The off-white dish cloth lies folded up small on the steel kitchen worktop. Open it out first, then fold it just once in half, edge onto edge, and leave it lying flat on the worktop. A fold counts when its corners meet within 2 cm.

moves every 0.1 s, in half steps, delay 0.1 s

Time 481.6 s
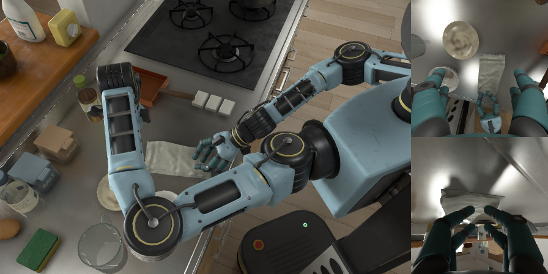C556 R498714369429568484522500402014t518485631i519515631m481515631r481485631e602659416 L455673364500600501507499600112t519566631i519434631m481434631r481566631e481631292

R501508478 L490460463
R501508486 L495478480
R502506492
R502506496
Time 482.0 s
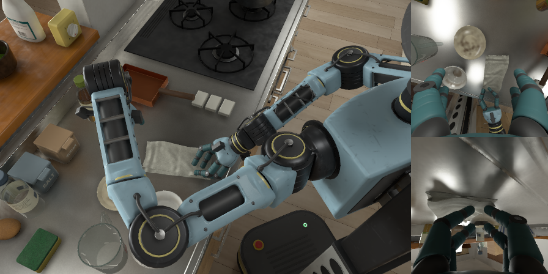C556 R497716367429568484522500402014t518485631i519515631m481515631r481485631e601661414 L454668359500600501507499600112t519566631i519434631m481434631r481566631e482632291

hold
R502504498
hold
hold
hold
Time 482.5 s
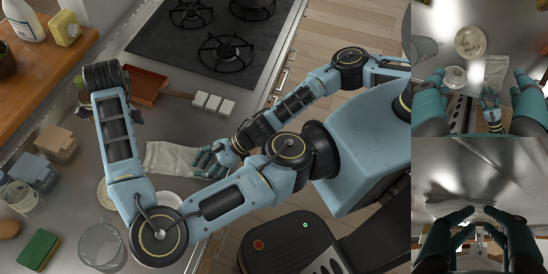C556 R497716366429568484522500403014t518485631i519514631m481515631r481485631e601661414 L454668359500600501507500600112t519566631i519434631m481434631r481566631e482632291

R502500498
R502494498
R504486500
R506468502
R510450506
R519434515500504498500
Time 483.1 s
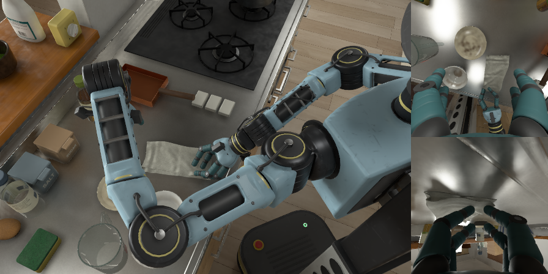C556 R498714367429568484522500403014t518485631i519515631m481515631r481485631e601659415 L454668359500600500507500600112t519566631i519434631m481434631r481566631e482632291

R527430523500508496500
R531434528500510494500
R531448526502512494500
R523464517
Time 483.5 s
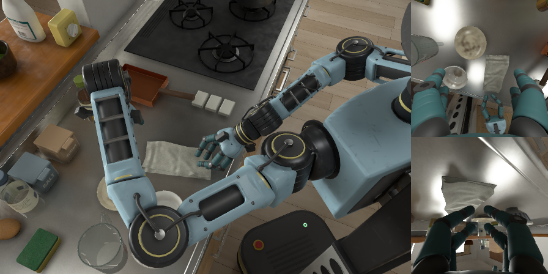C556 R501704370429570487519500402014t518485631i519515631m481515631r481485631e604654420 L454668359500600501507499600112t519566631i519434631m481434631r481566631e482632291

hold
hold
hold
hold
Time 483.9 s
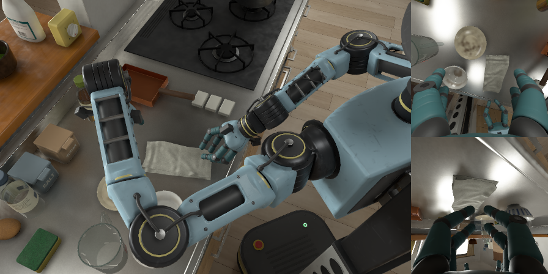C556 R503701372430571489515500401014t518485631i519515631m481515631r481485631e604653421 L454668359500600501507499600112t519566631i519434631m481434631r481566631e482632291

R508488508500502498500t500494500i500506500m500506500r500494500
R515474517500506496500t500482500i500518500m500518500r500482500
R525456531500510494500t500472500i500529500m500529500r500471500
R534444544500512490500t500465500i500536500m500536500r500464500
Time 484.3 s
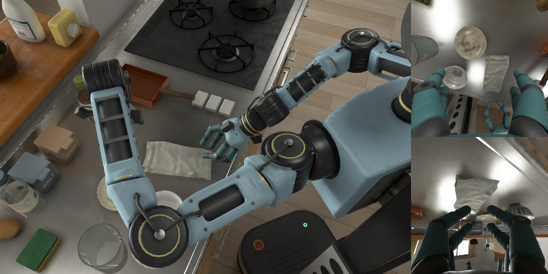C556 R505698374431572491513500401045t518468632i519529632m481530632r481470632e605651423 L454668359500600501507499600112t519566631i519434631m481434631r481566631e482632291

R541438554501514488500t500466499i500537499m500536499r500464499
R547440560501516488500t500477499i500526499
R553444565499516488500r500486499
R555448567499516488500
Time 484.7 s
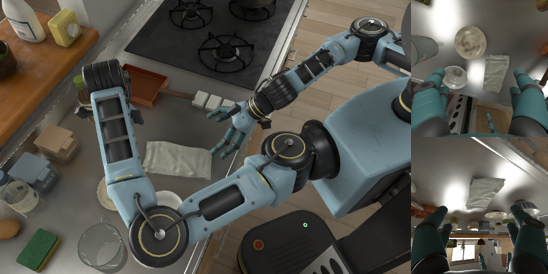C556 R511689383435576496505500400112t518435631i519565631m481564631r481436631e611645428 L454668359500600501507499600112t519566631i519434631m481434631r481566631e482632291

R557450567499516486500e543458530
R557452569501516486500
R559452569501516486500m500501500
R557452569501516486500
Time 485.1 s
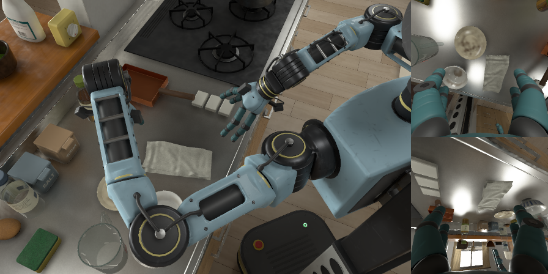C556 R520682394440580501497499400112t518434631i519566631m481566631r481434631e618639433 L454668359500600500507500600112t519566631i519434631m481434631r481566631e483631290

R555454565501516488500
R551458561501516488500
R544466550500512490500
R534474538500510492500
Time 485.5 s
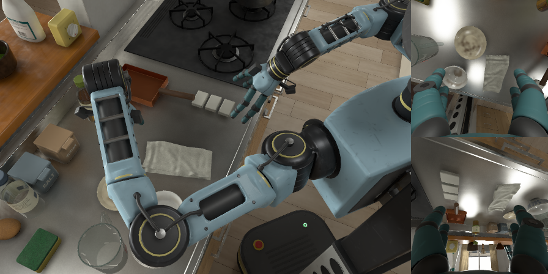C556 R527675404445583506488500401112t518434631i519566631m481566631r481434631e625635436 L454668359500600500507500600112t519566631i519434631m481434631r481566631e483631290

R521484525
R511490513
hold
hold
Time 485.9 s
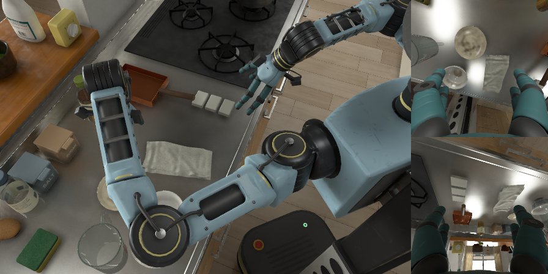C556 R530673407447585507486500401112t518434631i519566631m481566631r481434631e627634437 L454668359500600500507500600112t519566631i519434631m481434631r481566631e483631290

hold
hold
hold
hold
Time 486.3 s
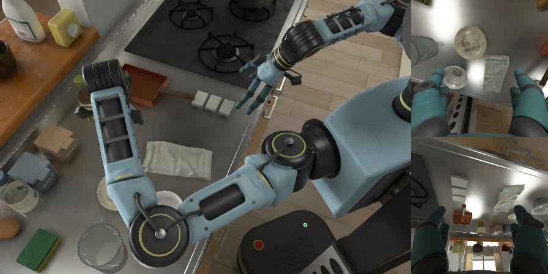C556 R530673407447585508486500401112t518434631i519566631m481566631r481434631e627634437 L454668359500600500507500600112t519566631i519434631m481434631r481566631e483631290

hold
hold
hold
hold
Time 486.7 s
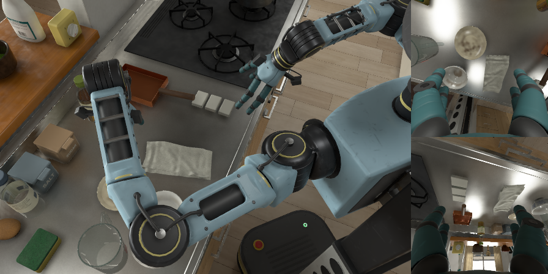C556 R530673407447585508486500401112t518434631i519566631m481566631r481434631e627634437 L454668359500600500507500600112t519566631i519434631m481434631r481566631e483631290

done
